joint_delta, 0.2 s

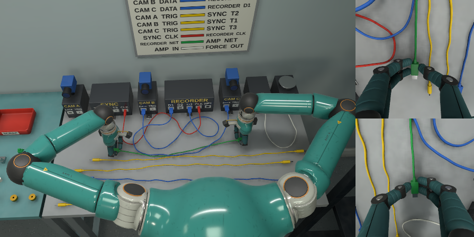R joints 114 71 -82 123 94 -81 73, 436 -158 809, 0 0 -100, 100 8 0, 11, tips 0 -15 144, 12 14 146, -12 14 146. L joints 83 102 -57 125 97 -78 36, 412 347 808, 0 0 -100, -98 18 0, 11, tips 0 15 145, 12 -13 146, -12 -14 146. Torso joints 348. Base. Camera -237 87 1913, 58 1 -81, -3 -100 -3

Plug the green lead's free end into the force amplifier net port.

R521503517499529478500489t500508497i500492497m500493497 L520507519503526471503489t500495498i500506498m500505498 B500500500
